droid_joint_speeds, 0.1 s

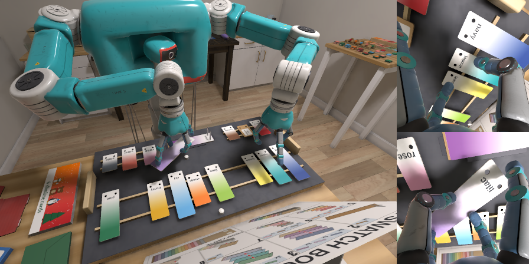R joints 73 19 -63 89 73 -98 43, 425 -10 95, 0 0 -100, 81 59 0, 30, tips 0 -22 123, 76 0 122, 0 22 123, -76 0 121. L joints 63 55 -59 94 -100 90 121, 490 273 89, 0 0 -100, 32 95 0, 45, tips 0 29 123, 92 0 112, 0 -29 123, -97 0 108. Torso joints 480. Base. Camera 825 -70 495, -72 23 -65, 31 95 -1

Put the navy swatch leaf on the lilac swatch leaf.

[0.05, -0.67, 0.03, -0.17, -0.19, -0.17, 1.82, 0.87, 0.000, 0.000, 0.000, 0.000, 0.000, 0.000, 0.000, 0.000, 0.000, 0.000, 0.000, 0.000, -0.13, -0.02, 0.04, -0.64, -0.06, -0.22, 0.17, 0.64, 0.000, 0.000, 0.000, 0.000, 0.000, 0.000, 0.000, 0.000, 0.000, 0.000, 0.000, 0.000, -0.001, 0.000, 0.000, 0.00]
